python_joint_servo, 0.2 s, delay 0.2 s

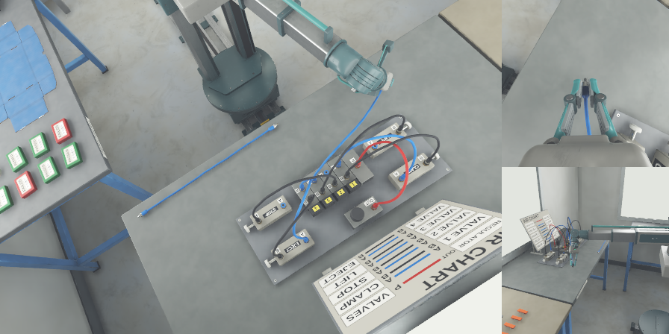R joints -11 88 150 150 35 -89 68, 768 269 60, -12 56 -82, 87 46 19, 12. Torso joints 630. Base. Camera 1158 -243 1066, -36 1 -93, 51 84 -19
arm.servo_j([-0.187, 1.539, 0.150, 0.150, 0.613, -1.560, 1.194])
arm.gripper.move(0.012)
torso.move(0.630)
base.move(0.000, 0.000, 0.000)

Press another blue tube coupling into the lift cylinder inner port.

arm.servo_j([-0.193, 1.559, 0.144, 0.144, 0.517, -1.540, 1.139])
arm.gripper.move(0.000)
